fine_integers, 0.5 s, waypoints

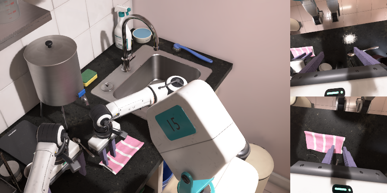R 479 -101 874, 0 -5 -100, 5 100 -5, 36. L 440 139 1027, 0 0 -100, 0 100 0, 128. Camera -92 471 1971, 41 -60 -69, -83 -55 -1
47861,-10112,87437,715,31373,-721,3580,44027,13909,102669,-4,-31415,-3,12800

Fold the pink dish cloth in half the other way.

47828,-10136,86942,719,31396,-752,3580,44030,13912,102666,-3,-31415,-5,12800
